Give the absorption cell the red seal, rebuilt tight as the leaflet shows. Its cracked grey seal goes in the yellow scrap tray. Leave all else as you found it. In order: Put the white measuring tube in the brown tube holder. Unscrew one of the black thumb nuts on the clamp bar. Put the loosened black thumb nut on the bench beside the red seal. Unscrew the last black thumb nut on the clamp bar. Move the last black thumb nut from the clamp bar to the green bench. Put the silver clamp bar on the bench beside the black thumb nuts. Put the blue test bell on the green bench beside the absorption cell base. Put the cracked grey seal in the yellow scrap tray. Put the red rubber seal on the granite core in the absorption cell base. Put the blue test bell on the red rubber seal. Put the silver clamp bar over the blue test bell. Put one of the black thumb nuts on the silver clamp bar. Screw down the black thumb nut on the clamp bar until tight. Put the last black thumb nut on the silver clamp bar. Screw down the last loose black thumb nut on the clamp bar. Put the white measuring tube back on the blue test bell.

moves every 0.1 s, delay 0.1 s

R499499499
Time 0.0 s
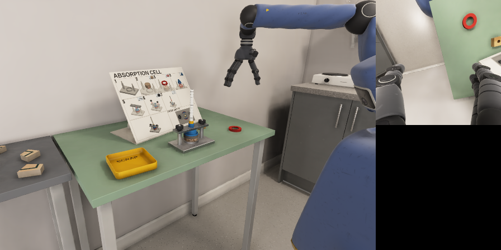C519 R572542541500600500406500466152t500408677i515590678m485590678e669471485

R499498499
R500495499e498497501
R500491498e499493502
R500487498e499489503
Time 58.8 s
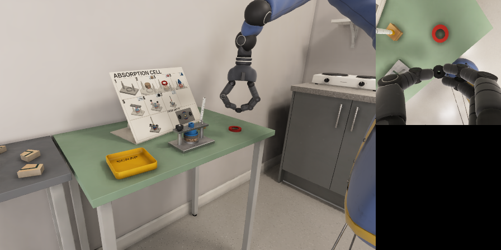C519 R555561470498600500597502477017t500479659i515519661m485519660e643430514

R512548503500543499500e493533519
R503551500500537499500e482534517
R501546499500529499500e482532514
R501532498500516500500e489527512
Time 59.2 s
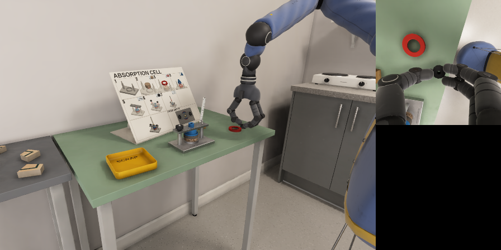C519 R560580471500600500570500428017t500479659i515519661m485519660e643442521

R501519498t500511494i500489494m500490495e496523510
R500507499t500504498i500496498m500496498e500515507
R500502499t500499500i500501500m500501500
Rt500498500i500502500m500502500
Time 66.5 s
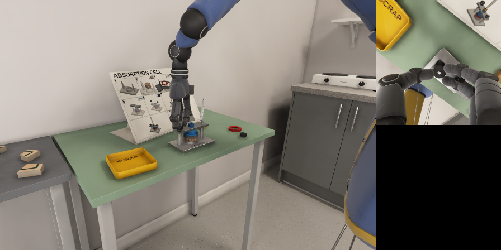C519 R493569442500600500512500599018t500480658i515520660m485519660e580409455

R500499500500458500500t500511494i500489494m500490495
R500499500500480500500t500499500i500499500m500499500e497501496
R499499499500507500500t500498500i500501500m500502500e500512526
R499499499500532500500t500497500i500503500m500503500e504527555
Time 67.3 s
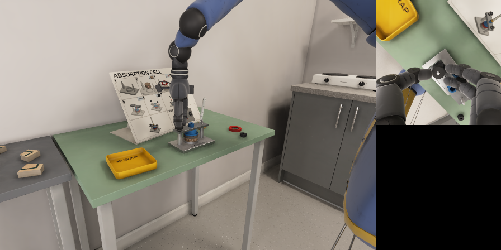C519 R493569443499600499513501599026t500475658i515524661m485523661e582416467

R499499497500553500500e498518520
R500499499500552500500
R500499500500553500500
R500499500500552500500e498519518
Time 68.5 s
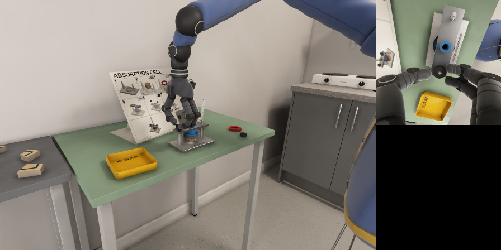C519 R493569443499600500567501426028t500474658i515525661m485525661e583437490

R501499499500552500500e498518511
R501500499500551499500
R501499498500550499500
R501498498500550500500e498517509
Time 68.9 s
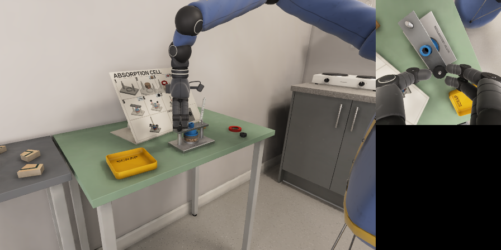C519 R493569444500600500499500400028t500474658i515525661m485525661e582444494

R501498499500550500500
R501498498500550500500e498515508
R501500498500550500500
R500500498500550500500e498515507
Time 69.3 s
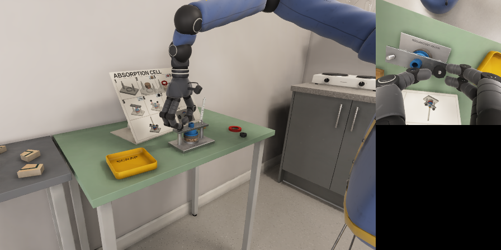C519 R494569443500600500432500426028t500474658i515525661m485525661e582450498

R501501498500550500500
R500499497500550500500
R500499497500550500500e497515505
R500500498500542500500t500507500i500494499m500494499
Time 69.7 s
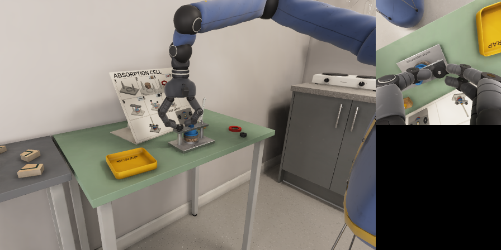C519 R494569443500600500401500489028t500474658i515525661m485525661e582456501

R500499498500525500500e499500499
R500499498500510500500
Rt500498500i500495500m500495500
R500499499t500501499i500498499m500497499
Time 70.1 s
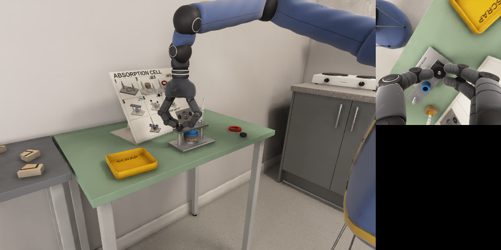C519 R494569443500600500405500530019t500479659i515520660m485521660e581457501

Rt500509494i500491495m500491495
Rt500518489i500485491m500485491
R501499498500490500500t500520488i500483491m500483491e500496498
R501499499501471500500t500516490i500486492m500486492
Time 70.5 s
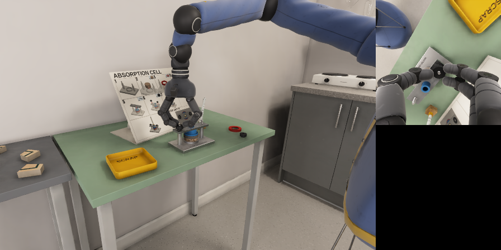C519 R494569443500600500405500530018t500479658i515519660m485520660e581457501

R500499499501455500500t500517490i500485492m500485492
R500499499500449500500t500519488i500483490m500483490e501488494
R500499500500448500500t500520487i500482490m500482490
R500499500500448500500e500486492
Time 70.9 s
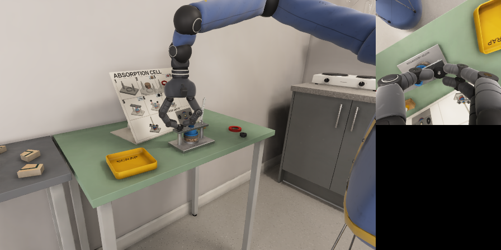C519 R494569443500600500403500477018t500479658i515520660m485520660e582452499

R500499500501448500500
R500499499501449500500e500485491
R500499499500449500500
R500499499500449500500e500486490
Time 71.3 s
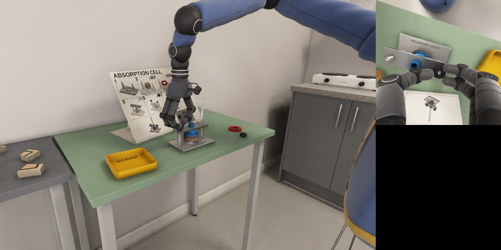C519 R493569443500600500445500417018t500479658i515520660m485520660e582446496

R500499500500449500500
R499499499501449500500e499485488
R499499499501448500500
R499499499500448500500e499484487
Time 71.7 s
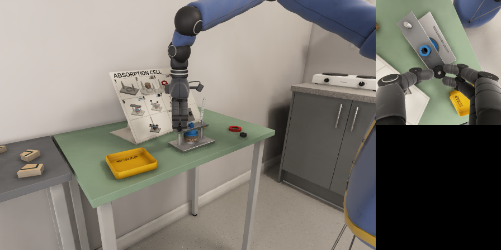C519 R493569443500600500515500401018t500479658i515520660m485520660e582439491

R499499499500449500500
R499499499500449500500
R499499499500448500500e498485485
R499499499500448500500t500519488i500483491m500483491
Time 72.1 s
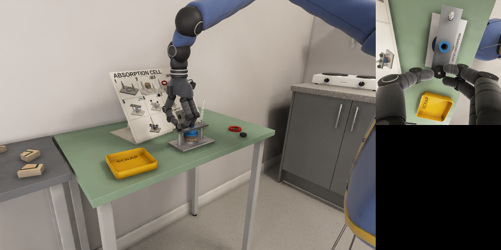C519 R493569443500600500578500438018t500479658i515520660m485520660e582432485

R499499499501447501500
R499499499501446501500e498484482
R500499499500446500500
R500499499500446500500e498484479
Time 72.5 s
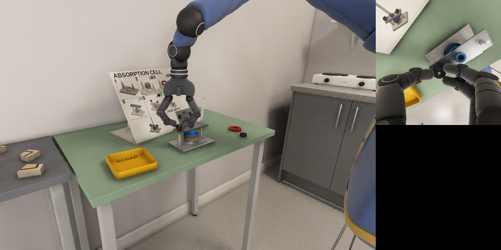C519 R493569443500600500600500509018t500479658i515520660m485520660e582425478

R500500499500446500500
R500500499501446500500
R500500499501446500500e496486478
R500500499500446500500
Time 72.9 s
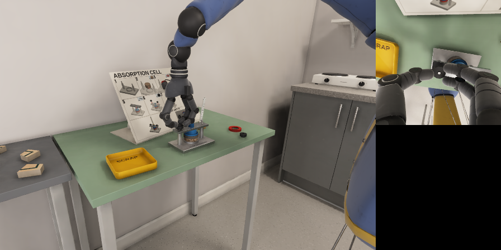C519 R493569442500600500564500577018t500479658i515520660m485520660e581418469

R500500499500446500500e497487477
R500500499500446500500
R501500499500446500500t500517489i500484491m500485491
R500499500500460500500t500509495i500492496m500492496
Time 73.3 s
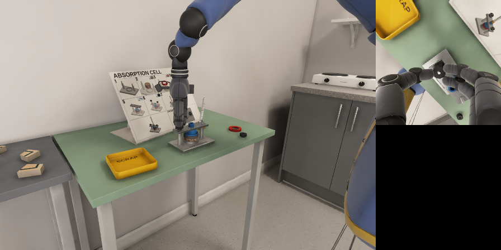C519 R493569442500600500492500600018t500479658i515519660m485520660e581412460

Rt500499500i500500501m500500501e498500498
R500499499500510500500t500498500i500502500m500502500
R500499499500536500500t500497500i500504500m500504500
R500499499500550500500t500495500i500505500m500505500
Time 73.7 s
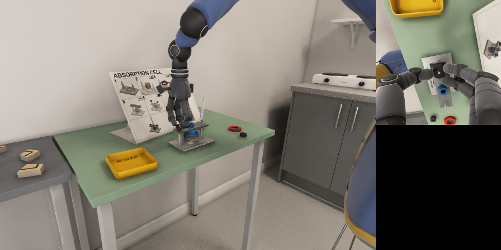C519 R493569442500600500464500593019t500478658i515519660m485520660e581410458

R499499498501554500500i500504500m500504500
R499499497501553500500i500503500
R499499498500553500500e499517521
R499499499500552500500
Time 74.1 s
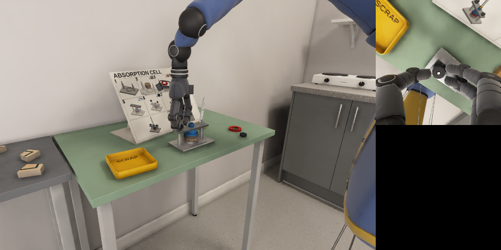C519 R493569442500600500536500593028t500474658i515524660m485524660e582417468

R499498499500552500500
R499499499500552500500
R499499500500553500500e498518518
R500500499501552500500
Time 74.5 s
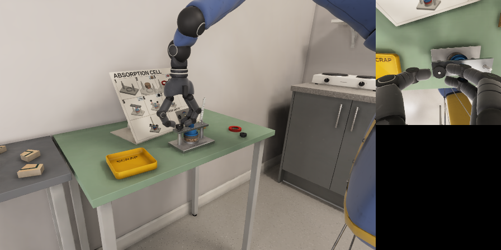C519 R492569443499600500590501543029t500473658i515525660m485525660e582424477

R500499499501552500500
R501499500500552500500e499520517
R500498500500553500500
R501499499500553500500
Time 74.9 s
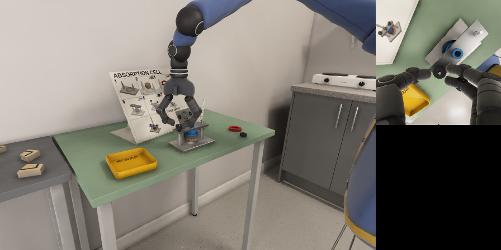C519 R492569443499600500595501469029t500473658i515525660m485525660e583430484

R501499499500552500500e498519514
R501500499500552500500
R500499498500552500500e497517511
R501500499500551500500
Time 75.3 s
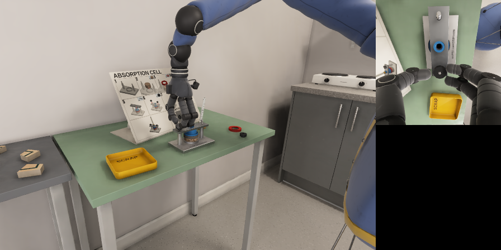C519 R493568444499600500547501412029t500473658i515525660m485525660e583438490

R501499499500550500500
R501500498500550500500e498518510
R501499498500551500500
R501499498500551500500e498516508
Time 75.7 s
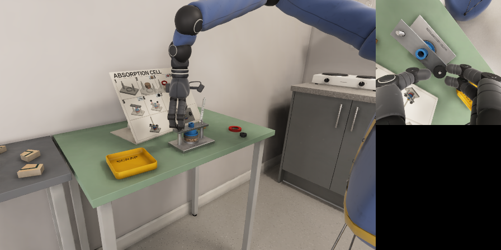C519 R493569444500600500476500403029t500473658i515525660m485525660e583445495

R501499499500550500500
R501500498500550500500
R500500498500550500500e497516507
R500500498500550500500
